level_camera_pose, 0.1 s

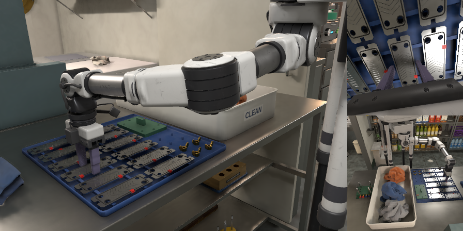R -236 379 704, 0 100 0, 71 0 -70, 56. Base. Camera 403, -1 33 94, 100 3 0
R441595426500600500571500430056 B500500500

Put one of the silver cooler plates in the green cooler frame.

R441594426499600500571500430038
